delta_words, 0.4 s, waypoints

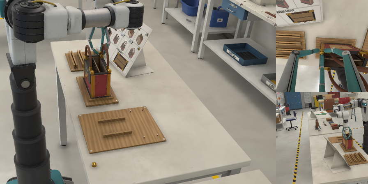R -138 748 1570, 0 100 0, -15 0 -99, 19, tips 0 -17 199, 14 7 199, -13 8 199. Base. Camera 909, 4 53 85, 100 -8 0

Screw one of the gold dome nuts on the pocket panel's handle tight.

R right 1 ccw 54 open 8t500499500i504503500m495502500 B500500500
